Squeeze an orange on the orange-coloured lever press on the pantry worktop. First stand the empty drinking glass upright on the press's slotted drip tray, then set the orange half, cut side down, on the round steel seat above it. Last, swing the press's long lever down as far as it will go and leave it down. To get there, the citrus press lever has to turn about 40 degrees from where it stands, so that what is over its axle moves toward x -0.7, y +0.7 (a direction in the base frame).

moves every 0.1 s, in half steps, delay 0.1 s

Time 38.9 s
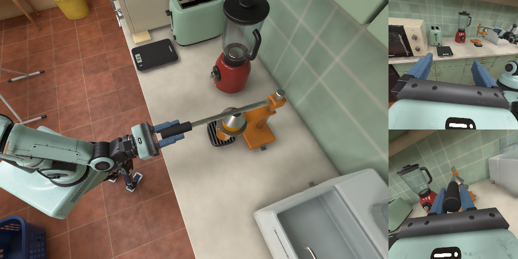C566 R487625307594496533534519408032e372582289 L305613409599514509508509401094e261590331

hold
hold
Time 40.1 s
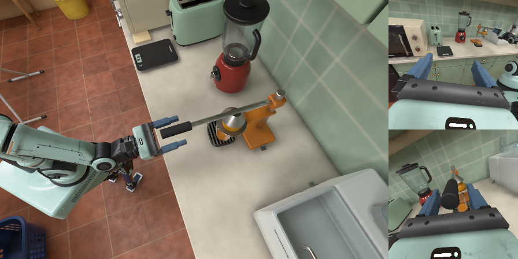C566 R488626307594496534534519408065e373582289 L305613409599514509508509401094e261590331

R476470485
R457452475
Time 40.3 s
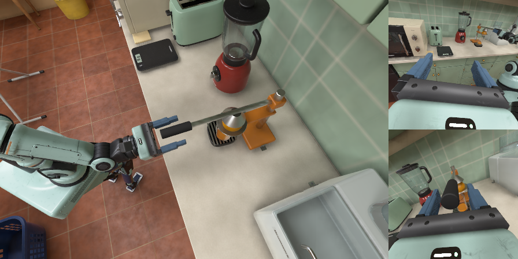C566 R487625306594496534534519408065e371583288 L305613409599514509508509401094e261590331

R440432468
R427418459
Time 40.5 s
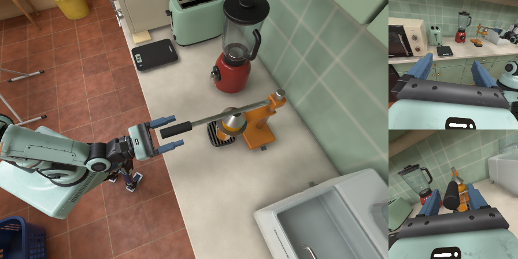C566 R484621304594496534534519408065e363583287 L305613409599514509508509401094e261590331

R426416458
R433422460498502501500
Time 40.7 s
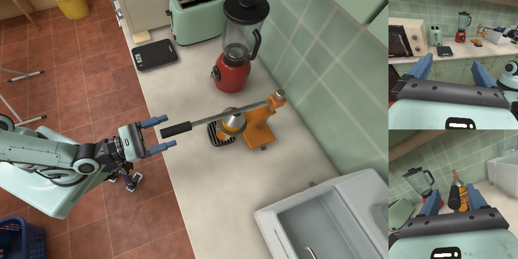C566 R478615302594496534534519408065e353586284 L305613409599514509508509401094e261590331

R446438466
R460454476
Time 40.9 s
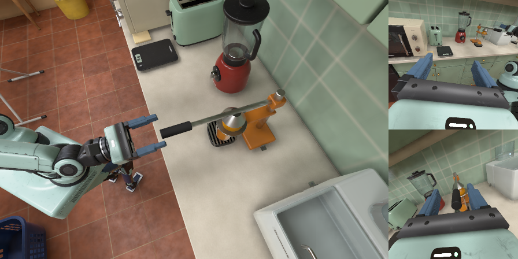C566 R473609299594497534534518408065e345589280 L305613409599514509508509401094e261590331

R475470483
hold
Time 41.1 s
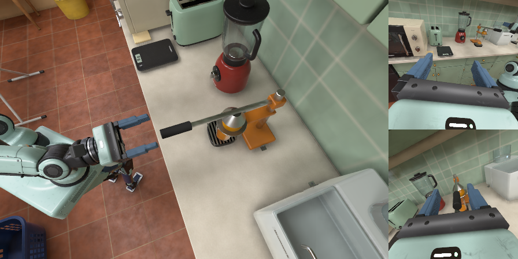C566 R470606297594497533533518407065e341592277 L305613409599514509508509401094e261590331

hold
hold
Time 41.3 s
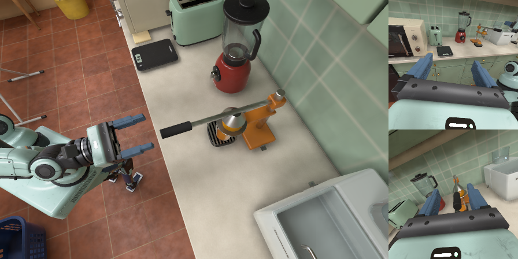C566 R469604296594497533533518407065e340593276 L305613409599514509508509401094e261590331

hold
hold
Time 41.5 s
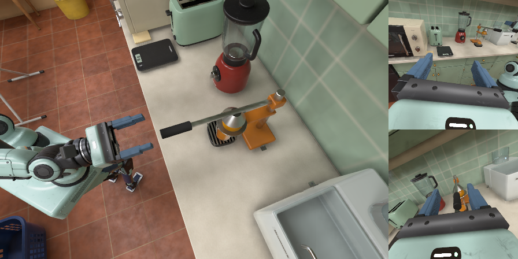C566 R469604296594497533533518407065e340593275 L305613409599514509508509401094e261590331

hold
hold
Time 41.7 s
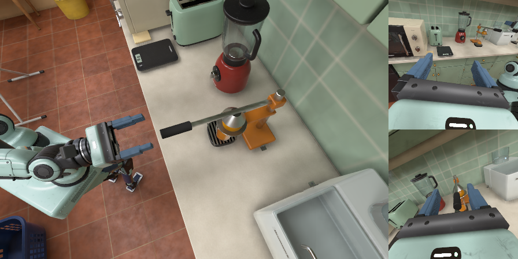C566 R469604296594497533533518407065e340593275 L305613409599514509508509401094e261590331

hold
hold
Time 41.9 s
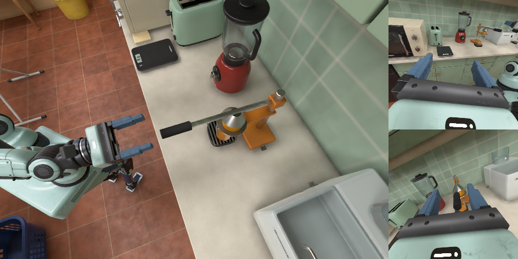C566 R469604296594497533533518407065e340593275 L305613409599514509508509401094e261590331

hold
hold
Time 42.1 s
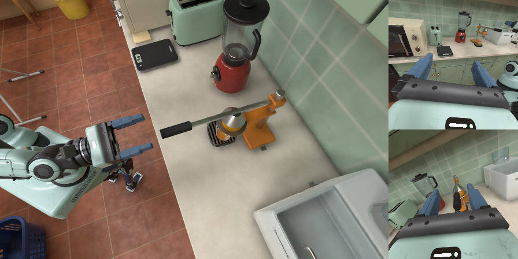C566 R469604296594497533533518407065e340593275 L305613409599514509508509401094e261590331

done
